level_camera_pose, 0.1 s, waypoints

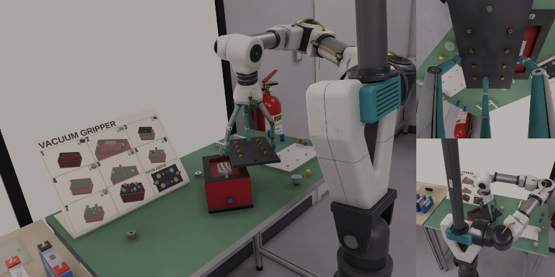R 88 360 961, -2 98 21, -89 -11 44, 105, tips 0 -73 205, 70 50 202, -15 9 200. Base. Camera 517, -4 33 94, 99 13 0
R522590490498598521411489544105t500500500i500500500m500500500 B500500500

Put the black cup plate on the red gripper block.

R513590491498598521411489544091t500518502i483480504m500501499
